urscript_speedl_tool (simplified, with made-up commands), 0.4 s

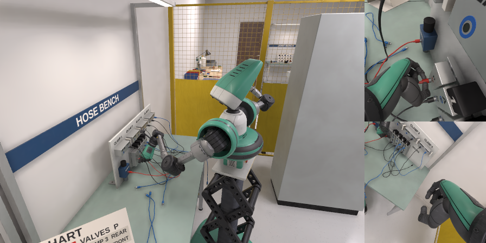R 281 503 1606, 0 100 0, -100 0 9, 11, tips 17 29 107, 18 65 108, 7 44 74, -10 41 66, -22 39 59. L -297 809 1197, -53 79 30, 13 -27 95, 0, tips 16 -36 106, 19 -57 108, 6 -45 63, -10 -43 56, -22 -42 51. Base. Camera 886, 0 40 92, 100 1 0

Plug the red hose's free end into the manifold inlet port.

right: speedl(in_tool([0.000, 0.000, 0.000, 0.00, 0.00, 0.00]), a=5)
right: rq_move(228)
right: set_thumb([0.000, 0.000, 0.000])
right: set_index([0.000, 0.000, 0.000])
right: set_middle([0.000, 0.000, 0.000])
right: set_ring([0.000, 0.000, 0.000])
right: set_little([0.000, 0.000, 0.000])
left: speedl(in_tool([0.017, 0.000, 0.016, 0.00, 0.00, 0.00]), a=5)
left: rq_move(254)
left: set_thumb([0.000, 0.000, 0.000])
left: set_index([0.000, 0.000, 0.000])
left: set_middle([0.000, 0.000, 0.000])
left: set_ring([0.000, 0.000, 0.000])
left: set_little([0.000, 0.000, 0.000])
set_base([-0.001, 0.000, 0.000])
